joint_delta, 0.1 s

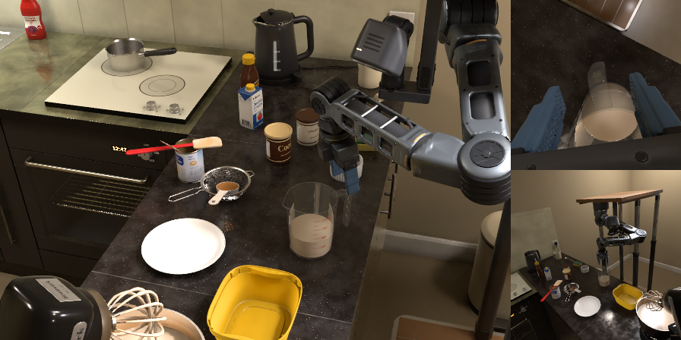R joints -107 72 105 140 -77 -98 -71, 512 179 1031, -15 -11 -98, -59 81 0, 66. Torso joints 494. Camera 326 1401 1921, 26 -78 -57, -96 -29 -3

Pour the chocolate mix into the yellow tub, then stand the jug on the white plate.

R499500501502500500499500
